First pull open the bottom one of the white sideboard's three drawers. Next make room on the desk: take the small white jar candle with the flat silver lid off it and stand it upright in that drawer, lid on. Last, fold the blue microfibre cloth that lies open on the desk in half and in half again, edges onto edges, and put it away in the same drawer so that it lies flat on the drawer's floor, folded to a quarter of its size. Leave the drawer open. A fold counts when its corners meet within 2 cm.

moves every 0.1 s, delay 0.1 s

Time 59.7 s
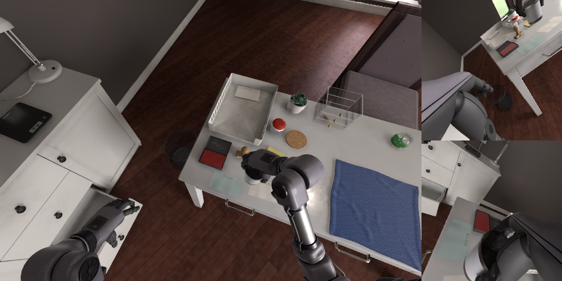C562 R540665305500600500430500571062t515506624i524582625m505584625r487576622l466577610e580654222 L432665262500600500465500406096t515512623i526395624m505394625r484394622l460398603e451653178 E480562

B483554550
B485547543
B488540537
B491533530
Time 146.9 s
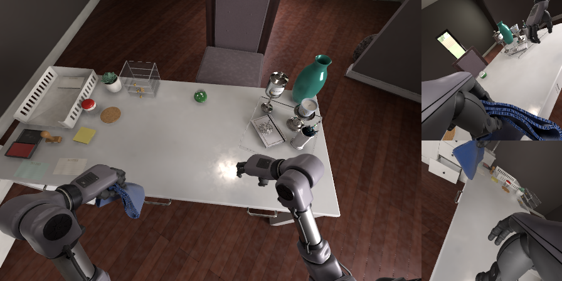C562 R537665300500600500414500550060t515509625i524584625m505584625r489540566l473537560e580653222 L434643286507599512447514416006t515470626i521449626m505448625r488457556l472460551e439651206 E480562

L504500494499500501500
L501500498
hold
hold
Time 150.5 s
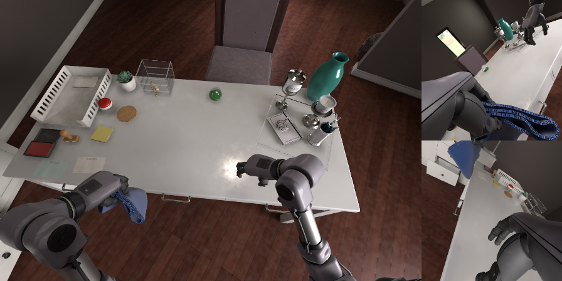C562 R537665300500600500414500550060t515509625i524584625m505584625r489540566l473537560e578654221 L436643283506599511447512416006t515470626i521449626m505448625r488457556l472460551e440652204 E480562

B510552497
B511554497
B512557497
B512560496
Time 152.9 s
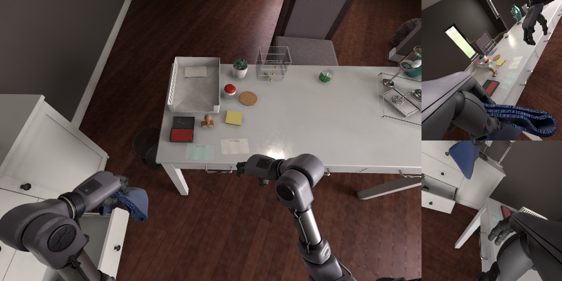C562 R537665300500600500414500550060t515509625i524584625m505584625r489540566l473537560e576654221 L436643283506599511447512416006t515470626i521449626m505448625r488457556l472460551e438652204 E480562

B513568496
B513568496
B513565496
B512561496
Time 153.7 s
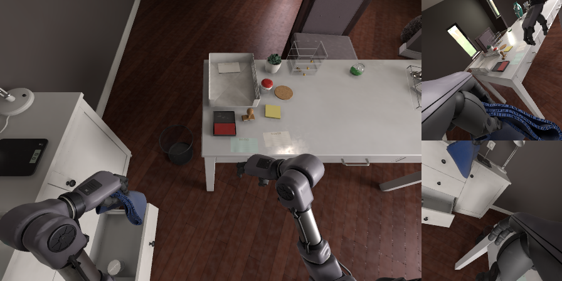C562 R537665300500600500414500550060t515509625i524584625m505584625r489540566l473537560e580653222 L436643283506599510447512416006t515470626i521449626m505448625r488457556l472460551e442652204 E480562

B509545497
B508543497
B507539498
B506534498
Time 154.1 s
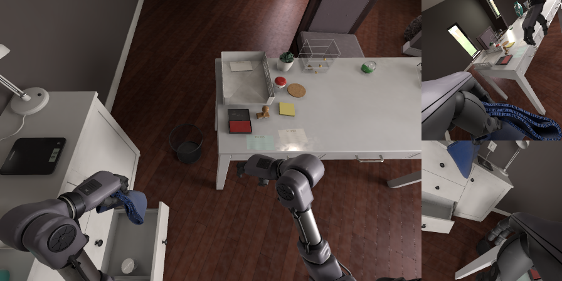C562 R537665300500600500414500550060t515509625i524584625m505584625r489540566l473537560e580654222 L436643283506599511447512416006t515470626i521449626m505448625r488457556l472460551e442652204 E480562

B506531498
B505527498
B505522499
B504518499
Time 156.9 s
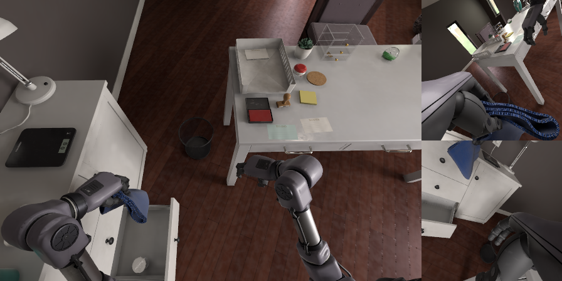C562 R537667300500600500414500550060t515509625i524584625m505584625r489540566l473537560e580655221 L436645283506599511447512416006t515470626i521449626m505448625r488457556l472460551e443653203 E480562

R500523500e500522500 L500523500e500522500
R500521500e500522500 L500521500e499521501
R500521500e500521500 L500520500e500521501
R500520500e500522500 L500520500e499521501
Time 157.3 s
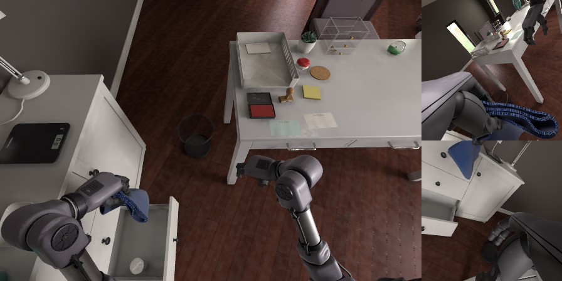C562 R537667300500600500414500550060t515509625i524584625m505584625r489540566l473537560e580655221 L436645283506599510447512416006t515470626i521449626m505448625r488457556l472460551e443653203 E480562

R500522500e500522500 L500522500e500522500
R500521500e500522501 L500521500e499522500
R500523500e500522500 L500523500e500522500
R500521500e500521500 L500521500e500521500
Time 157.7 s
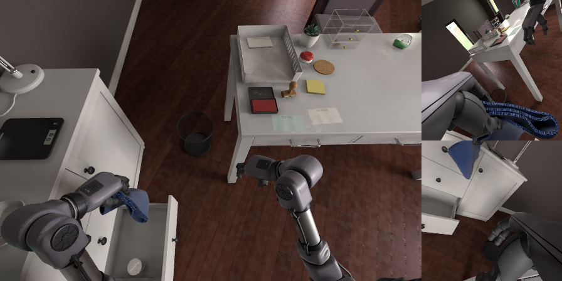C562 R537667300500600500414500550060t515509625i524584625m505584625r489540566l473537560e580653221 L436645283507599511447512416006t515470626i521449626m505448625r488457556l472460551e443652203 E480562

R500521500e500521500 L500521500e500521500
R500520500e500521500 L500520500e499521501
R500521500e500522500 L500521500e499522501
R500522500e500522500 L500522500e500522500
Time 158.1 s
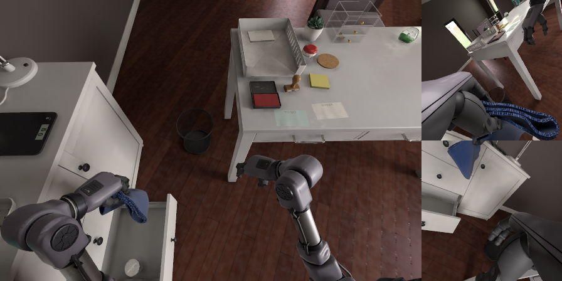C562 R537667300500600500414500550060t515509625i524584625m505584625r489540566l473537560e580653221 L436645283506599511447512416006t515470626i521449626m505448625r488457556l472460551e443652203 E480562

R500522500e500521500 L500522500e500521500
R500522500e500521500 L500521500e500521500
R500520500e500521500 L500520500e499521501
R500521500e500522501 L500521500e499522501
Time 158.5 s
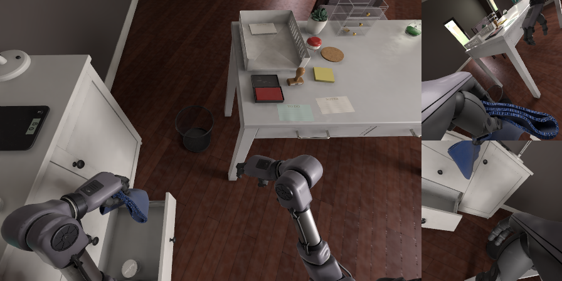C562 R537667300500600500414500550060t515509625i524584625m505584625r489540566l473537560e580653221 L436645283506599511447512416006t515470626i521449626m505448625r488457556l472460551e443652203 E480562

R500522500e500522500 L500522500e500522500
R500521500e500521500 L500521500e500521500
R500520500e500521500 L500520500e500521501
R500521500e500522500 L500521500e500522500
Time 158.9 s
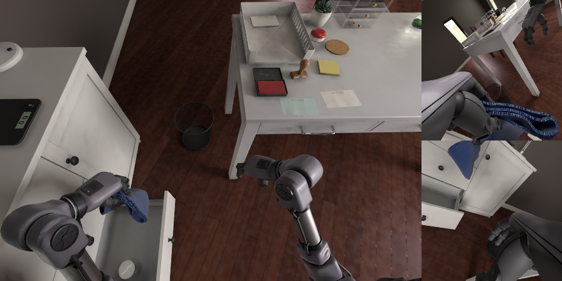C562 R537667300500600500414500550060t515509625i524584625m505584625r489540566l473537560e580653221 L436645283506599511447512416006t515470626i521449626m505448625r488457556l472460551e443652203 E480562

R500522500e500522500 L500522500e500522500
R500523500e500522500 L500522500e500522500
R500522500e500522500 L500522500e500522500
R500522500e500522500 L500521500e499522501
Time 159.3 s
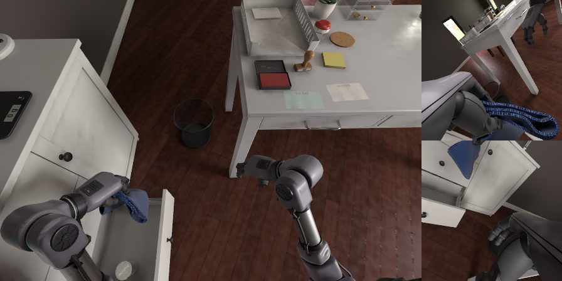C562 R537667300500600500414500550060t515509625i524584625m505584625r489540566l473537560e580653221 L436645283506599511447512416006t515470626i521449626m505448625r488457556l472460551e443652203 E480562

R500521500e500522500 L500522500e500522500
R500522500e500522500 L499522500e500522500
R500521500e500522500 L500521500e500522500
R500522500e499522500 L500521500e500522501
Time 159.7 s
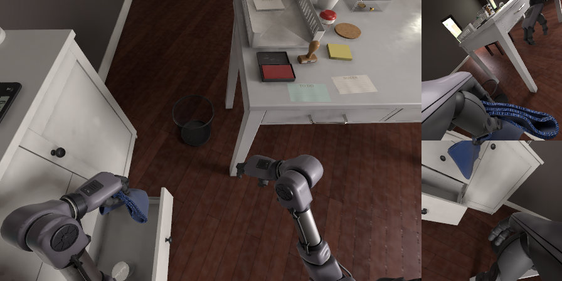C562 R537667300500600500414500550060t515509625i524584625m505584625r489540566l473537560e580653221 L436645283506599511447512416006t515470626i521449626m505448625r488457556l472460551e443652203 E480562

R500522500e499522500 L500522500e500522500
R500522500e500522500 L500522500e500522500
R500521500e500522501 L500521500e500522501
R500519500e500522502 L500519500e499521502
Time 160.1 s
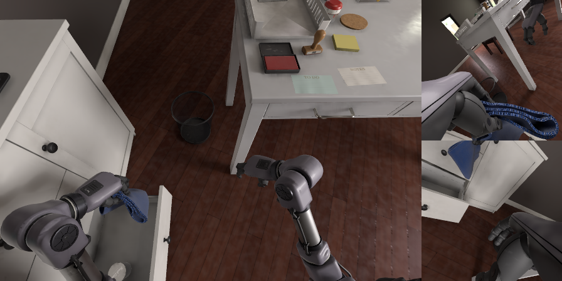C562 R537667300500600500414500550060t515509625i524584625m505584625r489540566l473537560e580653221 L436645283506599510447512416006t515470626i521449626m505448625r488457556l472460551e443652203 E480562

R500516501e500522504 L500516500e497521504
R500513501e500517503 L500512500e498516503
R500509500e500511501 L500508501e499510502
R500505500e500504500 L500505501e500504500
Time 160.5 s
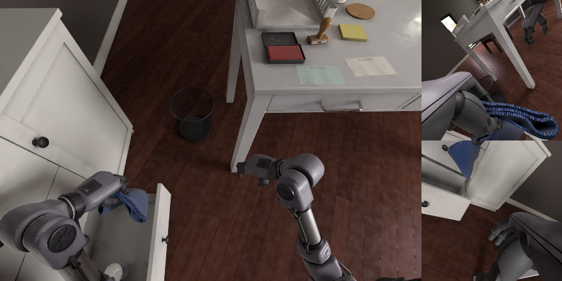C562 R537665300500600500414500550060t515509625i524584625m505584625r489540566l473537560e580654222 L436643283506599511447512416006t515470626i521449626m505448625r488457556l472460551e442652204 E480562

hold
hold
hold
hold
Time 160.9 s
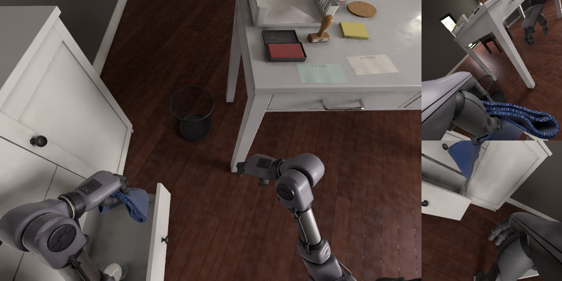C562 R537665300500600500414500550060t515509625i524584625m505584625r489540566l473537560e580653222 L436643283506599511447512416006t515470626i521449626m505448625r488457556l472460551e442652204 E480562

hold
hold
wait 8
L497504496499498501500
L493508491497494501500
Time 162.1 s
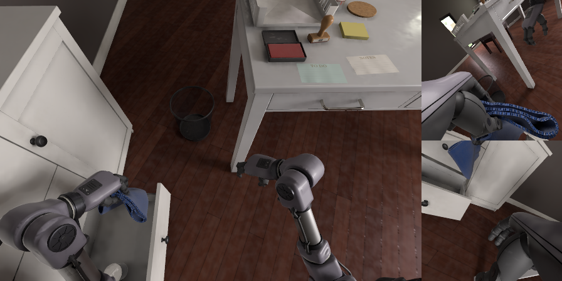C562 R537665300500600500414500550060t515509625i524584625m505584625r489540566l473537560e580653222 L436643283506599511447512416006t515470626i521449626m505448625r488457556l472460551e442652204 E480562

L488513483495490501500
L485518477493486502500
L482522473492484503500
L481523473492483503500
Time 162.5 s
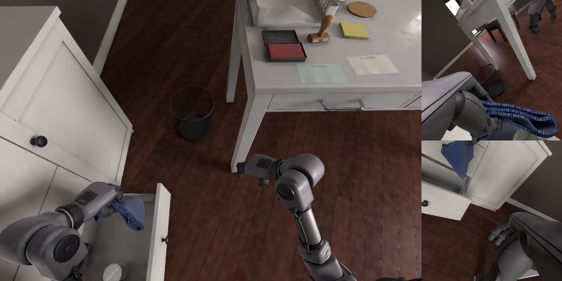C562 R537665300500600500414500550060t515509625i524584625m505584625r489540566l473537560e580653222 L432648276504600505459506409006t515470626i521449626m505448625r488457556l472460551e441653196 E480562

L480524472491482503500
L480524472491482503500
L481525473491483503500
L482527475490484502500
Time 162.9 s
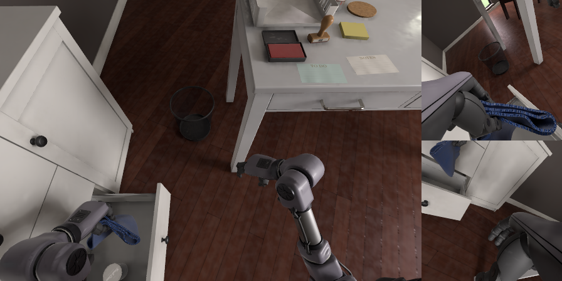C562 R537665300500600500414500550060t515509625i524584625m505584625r489540566l473537560e580653222 L424658265500600493482493402006t514470626i521450626m505448625r488457556l472460551e439653181 E480562

L486531479490486501500
L488534481489488500500
L491537483489490500500
L491538484489490499500
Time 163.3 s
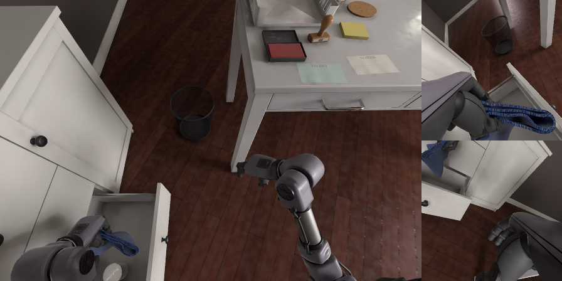C562 R537665300500600500414500550060t515509625i524584625m505584625r489540566l473537560e580653222 L417671255502598479503479402006t513470626i521450626m505448625r488457556l472460551e439651172 E480562

L492538485489490499500
L491537484489491499500
L492536485490491499500
L492533486490491499500
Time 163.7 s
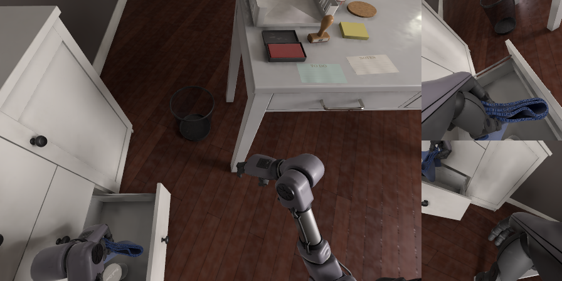C562 R537665300500600500414500550060t515509625i524584625m505584625r489540566l473537560e580653222 L413688247509592463517462409006t513470626i521450625m505448625r488457556l472460551e442652170 E480562

L494526490492494500500
L496517493495496500500
L499508497
hold
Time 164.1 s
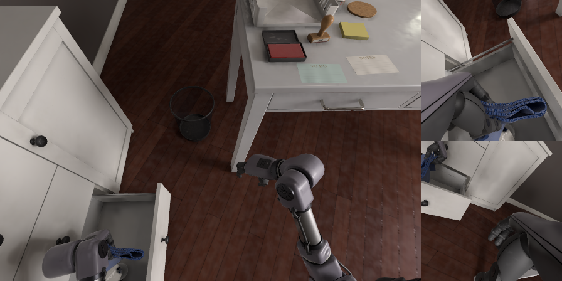C562 R537665300500600500414500550060t515509625i524584625m505584625r489540566l473537560e580653222 L411698242513588455524453415006t513470626i521450625m505448625r488457556l472460551e443652170 E480562

hold
hold
hold
hold
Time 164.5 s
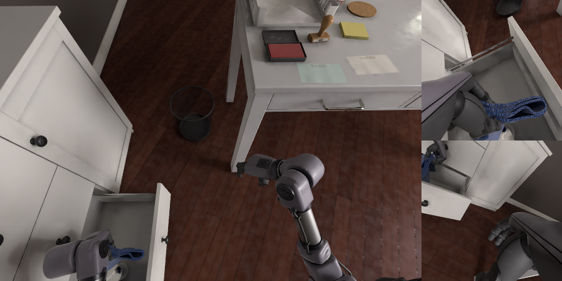C562 R537665300500600500414500550060t515509625i524584625m505584625r489540566l473537560e580653222 L411698242513588455525453415006t513470626i521450625m505448625r488457556l472460551e443652170 E480562

hold
hold
hold
hold
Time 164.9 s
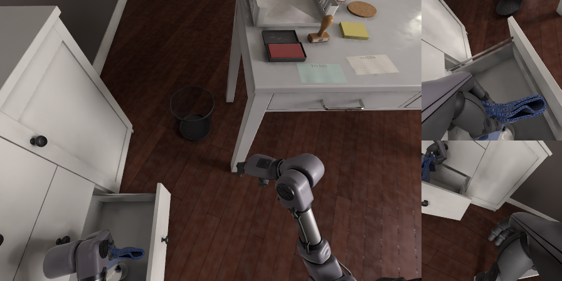C562 R537665300500600500414500550060t515509625i524584625m505584625r489540566l473537560e580653222 L411698242513588455525453415006t513470626i521450625m505448625r488457556l472460551e443652170 E480562

hold
hold
hold
hold
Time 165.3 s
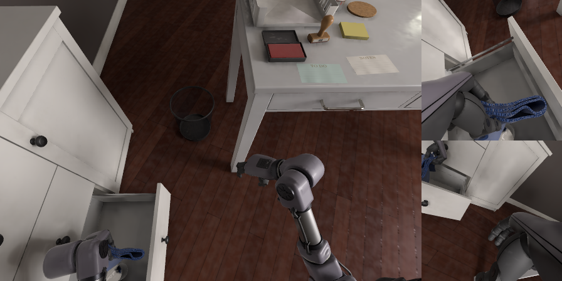C562 R537665300500600500414500550060t515509625i524584625m505584625r489540566l473537560e580653222 L411698242513588455524453415006t513470626i521450625m505448625r488457556l472460551e443652170 E480562

hold
hold
hold
hold
hold
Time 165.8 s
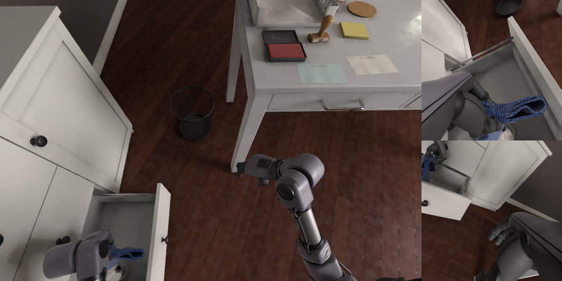C562 R537665300500600500414500550060t515509625i524584625m505584625r489540566l473537560e580653222 L411698242513588455524453415006t513470626i521450625m505448625r488457556l472460551e443652170 E480562

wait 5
L499502499500502500500
L498505499500504500500
L496510498499508500500
L495513498500510500500
L496517498500510500500
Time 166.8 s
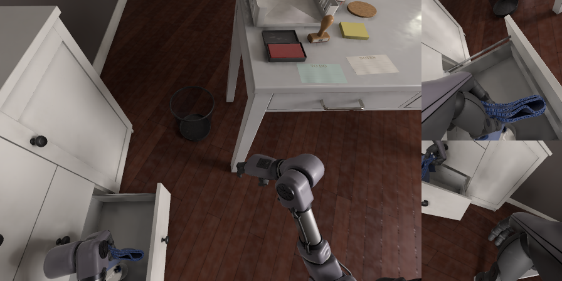C562 R537665300500600500414500550060t515509625i524584625m505584625r489540566l473537560e580653222 L411700242510588454519453414006t513470626i521450625m505448625r488457556l472460551e442652170 E480562

L497521498500509500500
L498525499500506500500t503479494
L499527501
L499526506
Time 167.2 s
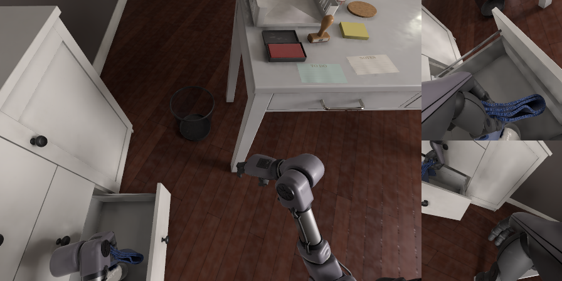C562 R537665300500600500414500550060t515509625i524584625m505584625r489540566l473537560e580653222 L409709241505588453509453412006t513470626i521450625m505448625r488457556l472460551e442652170 E480562

L498524512
L497521518502500500500
L497519523
L496517524503500501500
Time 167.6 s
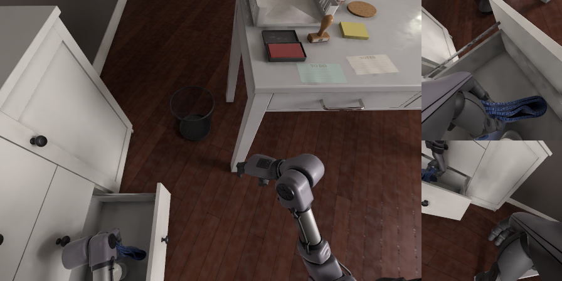C562 R537665300500600500414500550060t515509625i524584625m505584625r489540566l473537560e580653222 L408718244505588453508453412006t513470626i521450625m505448625r488457556l472460551e444653177 E480562

L497517525503500501500
L497518524503500501500
L497518522504500501500
L496519521505500501500
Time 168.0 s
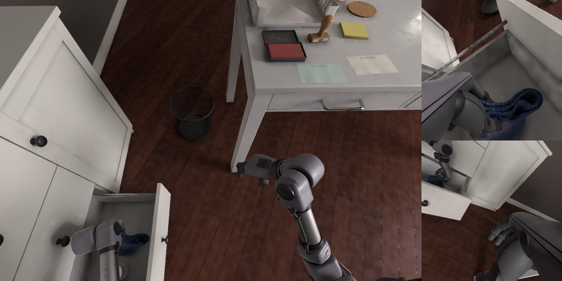C562 R537665300500600500414500550060t515509625i524584625m505584625r489540566l473537560e580654222 L407727256504590457509457410006t513470626i521450625m505448625r488457556l472460551e445654188 E480562

L496520520505500501500
L497522520506500501500
L497522520506500501500
R500500500 L498523519507500501500
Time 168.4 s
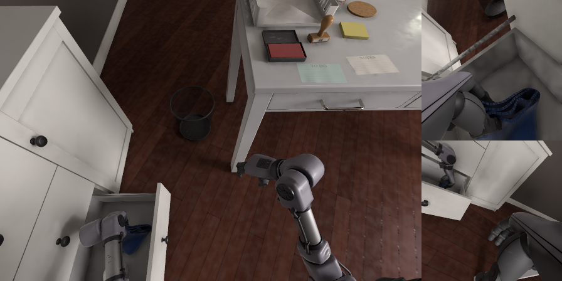C562 R537665300500600500414500550060t515509625i524584625m505584625r489540566l473537560e580653222 L405735265504593463509463407006t513470626i521450626m505448625r488457556l472460551e444654196 E480562

L497523518507500501500
L497523516507500501500
L497523515507500501500
L498521513506500501500
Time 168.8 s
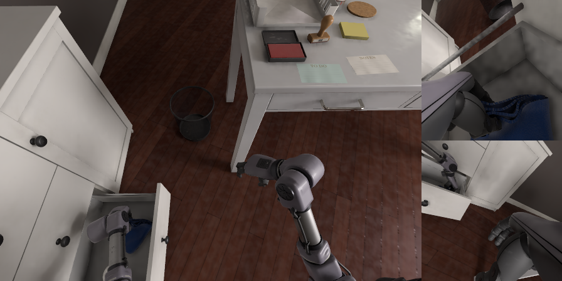C562 R537665300500600500414500550060t515509625i524584625m505584625r489540566l473537560e580654222 L404744272503596471509470405006t513470626i521450626m505448625r488457556l472460551e443652206 E480562

L499519510505500501500
L500513507
L500507503502500501500
L500503501
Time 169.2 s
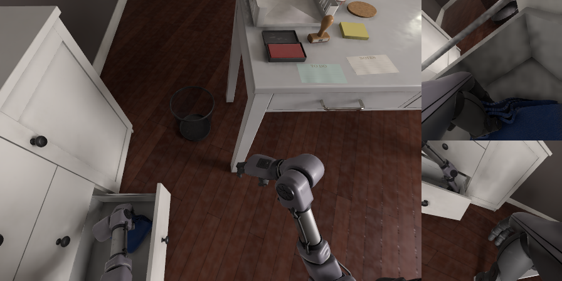C562 R537665300500600500414500550060t515509625i524584625m505584625r489540566l473537560e580654222 L404753277502598478509478403006t513469626i521449626m505447625r488457556l472460551e440649215 E480562

hold
hold
hold
Lt503480494
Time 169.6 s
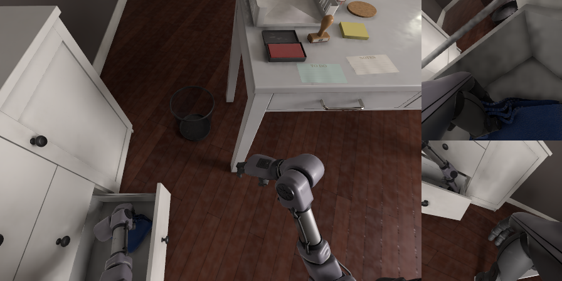C562 R537665300500600500414500550060t515509625i524584625m505584625r489540566l473537560e580654222 L403754277501598479509479403006t513469626i521449626m505447625r488457556l472460551e440649216 E480562

L500500500t502487496i500502499m500499499r500501502l500501502
L500500501501500500500t502501498i501488501m500487500r500501505l501502505
L499499502t502510499i502480500m500484500r500501507l501502506
L499499502501500500500t502512499i502480499m500481500r500500507l500502506
L499499502501500500500t501512500i502484498m500489500r500501505l500500504
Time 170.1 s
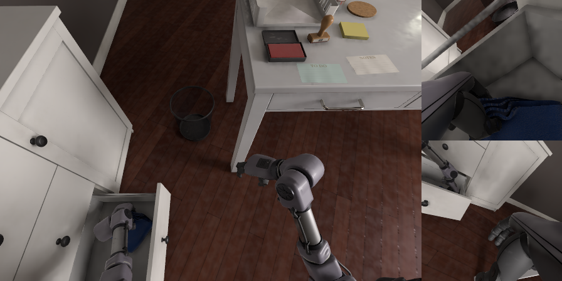C562 R537665300500600500414500550060t515509625i524584625m505584625r489540566l473537560e580654222 L403754278501598480509480403018t515471624i522439627m505436625r488459560l473462555e440649216 E480562

L500499502501500500500t500505500i501493499r500501504
L500499501501500500500t500501500i500498500r500501502
L500499501501500500500
L500499501502500500500i500501500
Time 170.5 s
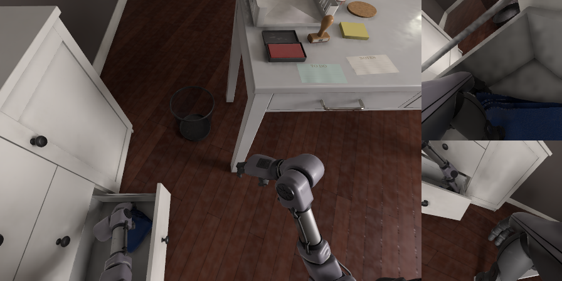C562 R537665300500600500414500550060t515509625i524584625m505584625r489540566l473537560e580654222 L403753279502598481510481402042t515482624i523425625m505425625r489460566l473462559e440649215 E480562

L500498502
L499498502
L499499502501500500500
L500498502
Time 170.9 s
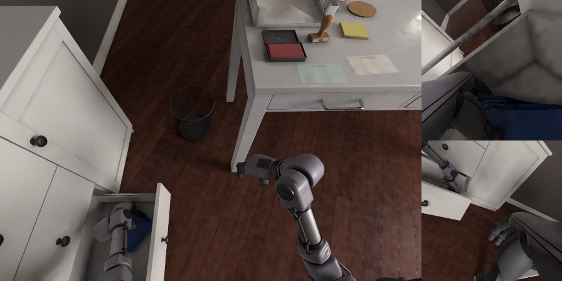C562 R537665300500600500414500550060t515509625i524584625m505584625r489540566l473537560e580654222 L403753279502598483510483402040t515481624i523426625m505425625r489460566l473462559e440649215 E480562

L500495502502500500500
L500492501
L500488500502500500500
L500484500503500500500
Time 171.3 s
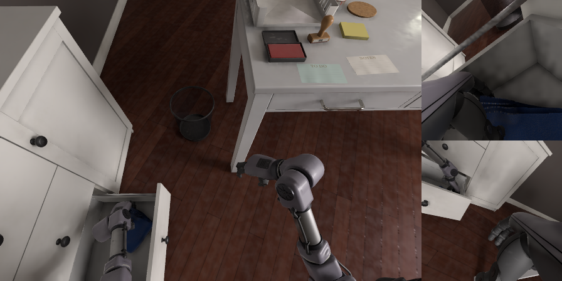C562 R537665300500600500414500550060t515509625i524584625m505584625r489540566l473537560e580654222 L403751280502599485510485402040t515481624i523426625m505425625r489460566l473462559e441650212 E480562

L500482501503500500500
L500482500503500501500
L500480498503500501500
L500477495
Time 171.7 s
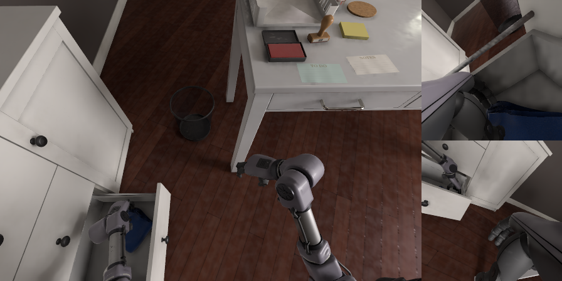C562 R537665300500600500414500550060t515509625i524584625m505584625r489540566l473537560e580653222 L403745280501599488509488401040t515481624i523426625m505425625r489460566l473462559e443652205 E480562

L501472491
L502468487501500499500
L503463482
L504463478
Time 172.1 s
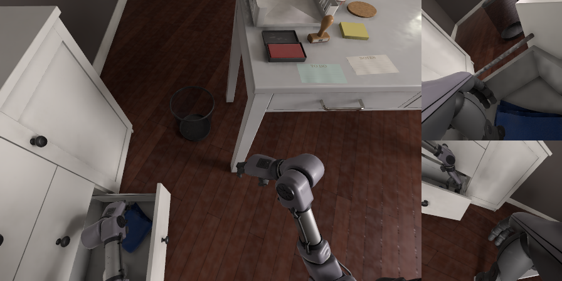C562 R537665300500600500414500550060t515509625i524584625m505584625r489540566l473537560e580654222 L403732277500600491510491401040t515481624i523426625m505425625r489460566l473462559e444654193 E480562

L506461475
L507463474
L505472479
L504482486
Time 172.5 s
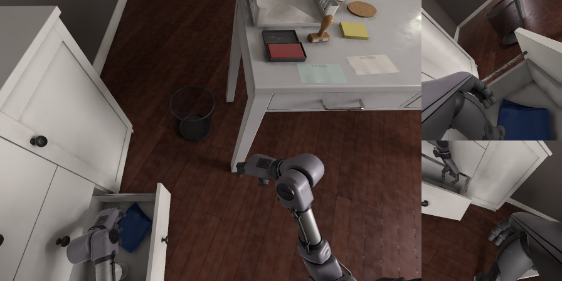C562 R537665300500600500414500550060t515509625i524584625m505584625r489540566l473537560e580653222 L405718269501600492510492401040t515481624i523426625m505425625r489460566l473462559e445653178 E480562

L502490494
hold
L500500501
hold
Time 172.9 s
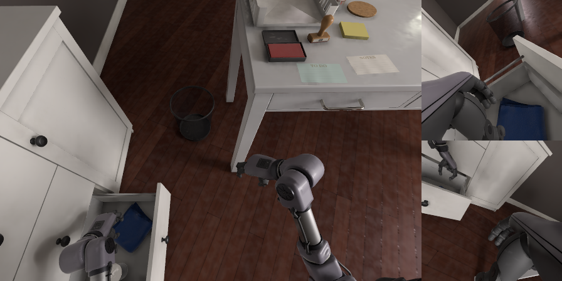C562 R537665300500600500414500550060t515509625i524584625m505584625r489540566l473537560e580653222 L407711264501600492510492401040t515481624i523426625m505425625r489460566l473462559e444652172 E480562

L499501499t500502500i500497500m500498500
L498503499501501501500t500506500i501494500m500494500
L496506498502502502500t500509500i501491500m500491500
L493512497503504503500t500511500i501490500m500490500
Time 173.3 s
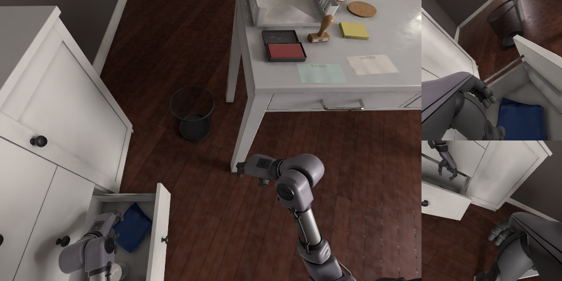C562 R537665300500600500414500550060t515509625i524584625m505584625r489540566l473537560e580654222 L406712264500600492509492401045t515483624i523423625m505423625r489460566l473462559e444652172 E480562

L490517495504505505500t500511500i501489500m500489500
L487520494505506506500t500511500i501489500m500489500
L487522494506506506500
L486522494507506505500
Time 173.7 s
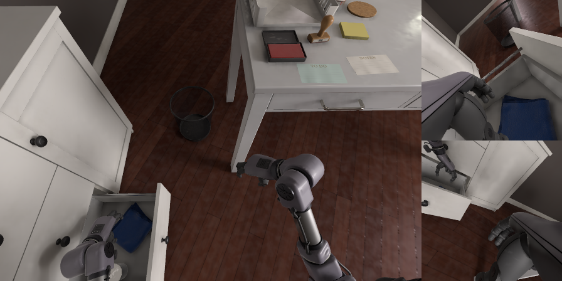C562 R537665300500600500414500550060t515509625i524584625m505584625r489540566l473537560e580654222 L402718262494600497503498400072t515496624i524409625m505409625r489460566l473462559e442652170 E480562

L486522494507506506500
L486522494507506506500
L487522494506506506500
L486522494506506506500
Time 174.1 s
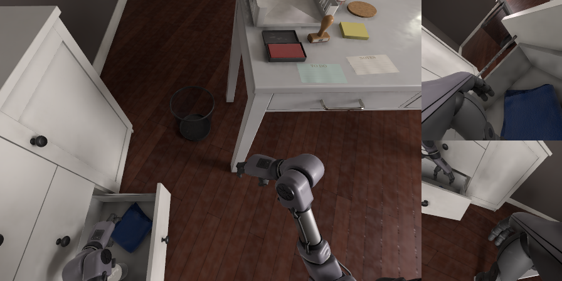C562 R537665300500600500414500550060t515509625i524584625m505584625r489540566l473537560e580654222 L396727260486599508494507400080t515501624i525406625m505406625r489460566l473462559e438651169 E480562

L486522494506506506500
L486521495506506505500
L487520495505506505500
L490515496504504504500
